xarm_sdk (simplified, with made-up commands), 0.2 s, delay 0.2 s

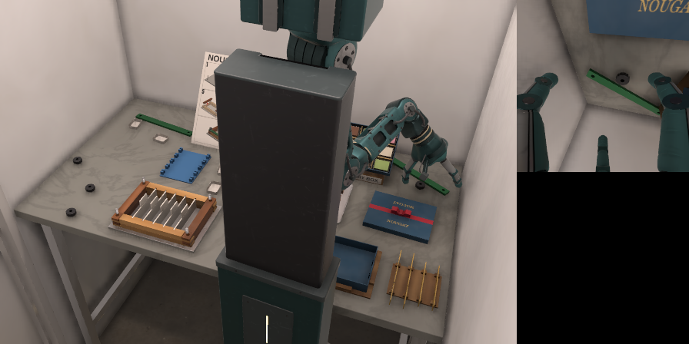R 470 -246 85, 43 -22 -88, 46 89 0, 148, tips 0 -82 153, 71 41 153, -72 41 153. Base. Camera -785 -247 1012, 71 31 -63, 40 -92 0
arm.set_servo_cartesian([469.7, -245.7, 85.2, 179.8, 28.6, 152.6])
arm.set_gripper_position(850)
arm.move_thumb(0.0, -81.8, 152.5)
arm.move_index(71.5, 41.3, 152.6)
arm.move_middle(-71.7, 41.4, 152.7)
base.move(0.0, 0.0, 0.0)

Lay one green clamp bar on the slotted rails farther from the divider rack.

arm.set_servo_cartesian([494.4, -230.2, 83.1, 182.9, 19.5, 162.2])
arm.set_gripper_position(656)
arm.move_thumb(0.0, -66.8, 152.7)
arm.move_index(53.5, 30.6, 152.7)
arm.move_middle(-55.2, 32.1, 153.0)
